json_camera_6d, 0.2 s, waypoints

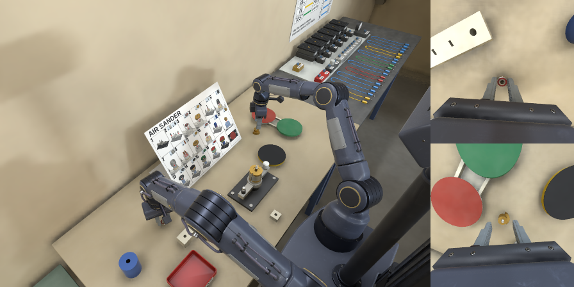R 204 -99 1357, 1 69 72, 2 72 -69, 46. L -191 283 1042, 0 70 72, -93 27 -26, 24. Base. Camera 969, -1 -70 -72
{"right": {"position": [0.204, -0.099, 1.357], "rotation": [1.000, -0.021, 0.007, 0.020, 0.719, -0.694], "gripper": 0.046}, "left": {"position": [-0.191, 0.283, 1.042], "rotation": [0.378, 0.663, -0.646, -0.926, 0.272, -0.263], "gripper": 0.024}, "base": [0.000, 0.000, 0.000]}

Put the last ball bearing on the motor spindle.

{"right": {"position": [0.205, -0.099, 1.357], "rotation": [1.000, -0.021, 0.007, 0.020, 0.719, -0.695], "gripper": 0.046}, "left": {"position": [-0.177, 0.256, 1.022], "rotation": [0.378, 0.663, -0.646, -0.926, 0.272, -0.262], "gripper": 0.013}, "base": [0.000, 0.000, 0.000]}
